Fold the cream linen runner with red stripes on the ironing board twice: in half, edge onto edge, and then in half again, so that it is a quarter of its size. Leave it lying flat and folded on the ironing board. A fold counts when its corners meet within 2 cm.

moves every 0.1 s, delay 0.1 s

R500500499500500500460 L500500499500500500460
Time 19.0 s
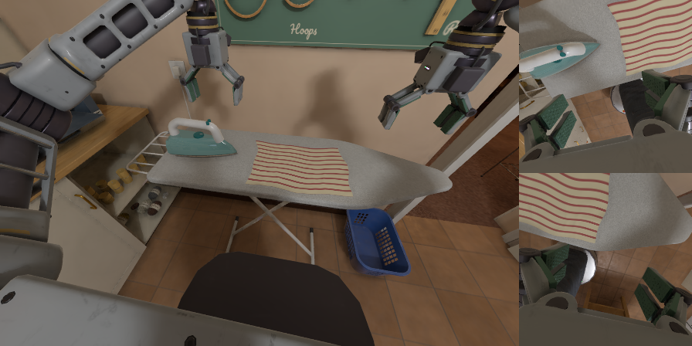C544 R588552341500600500599500483112e639538267 L470549371500600500599500483112e394535321

R497509498502500500460e503499495 L504510494502500499460e494498496
R491524496505500500460e507501487 L511526486504500499460e486494490
R488534495507500500460e509506485 L515537481506500498460e484497489
R488536495507500500470 L516539481507500497463e487507493
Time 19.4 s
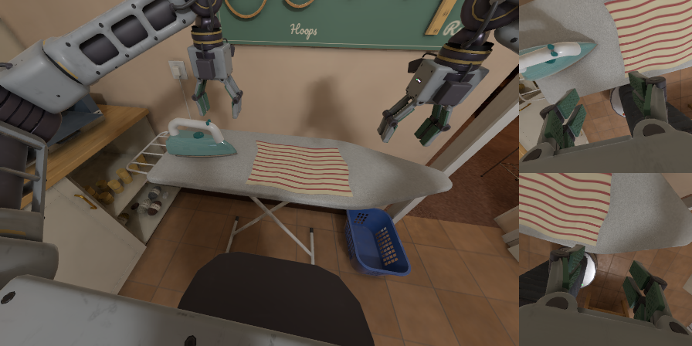C544 R586557341500600503599501483076e641538264 L472554368501600503599500483083e391534319

R488536496507500500500 L516539483506500497500e490512496
R488537495506499500500 L515540483506500498500
R488536495507499501500 L516539482506500498500
R489536495507500501500 L516538482506500497500
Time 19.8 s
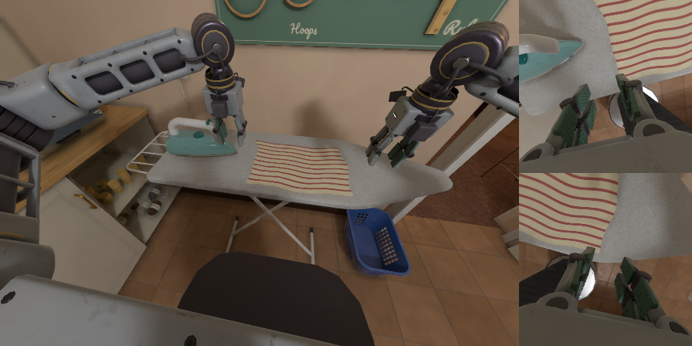C544 R580574339500599514599502484046e644543259 L480573360504599514599499483046e387537316

R489538495507500500500 L516539482507500497500
R489537496507500500500 L515540483507499497500
R492527496505500500500 L512530487504500498500
L505513493
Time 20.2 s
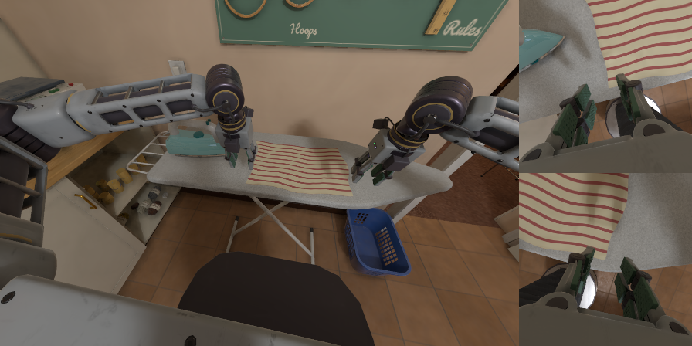C544 R576590338500597524599504484046e646549255 L487590353507597523599497484046e385543317

R499502499
hold
hold
hold
R502513507500499500500 L501514505501499500500
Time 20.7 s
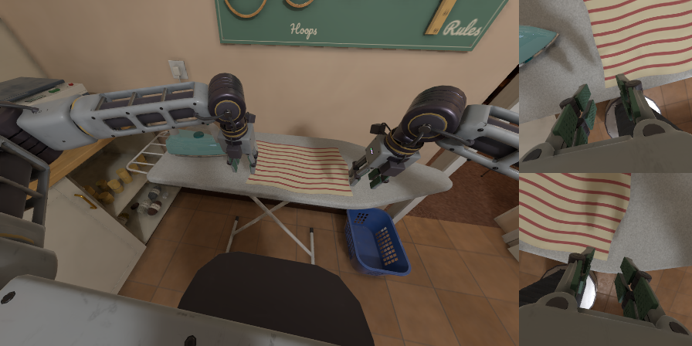C544 R575591338500597525599504484046e647550254 L487591352508597523599496483046e385545317

R503526514 L503527510e502507503
R503532515500499500500 L503533512e505508504
R501530511 L502530510500499500500
R500525506 L501525506
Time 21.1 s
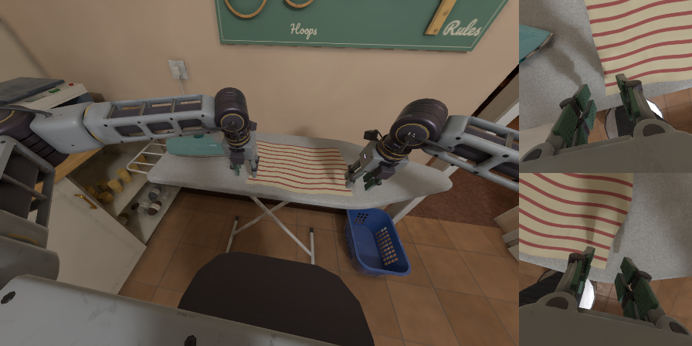C544 R576600342500597525599504486046e646553256 L488600356507597524599496484046e387547318

R499519504 L501518504501500499500
R500510502 L501511501
hold
R500500499
